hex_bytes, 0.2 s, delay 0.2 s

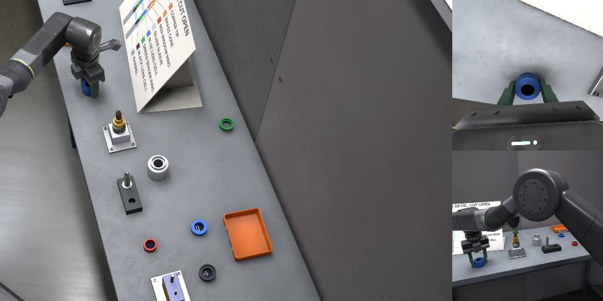R -218 1565 1187, 0 100 0, 59 0 -81, 48. Camera 1582, 10 84 53, 99 -12 0

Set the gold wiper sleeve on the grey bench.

7F980B7C38008008006B8
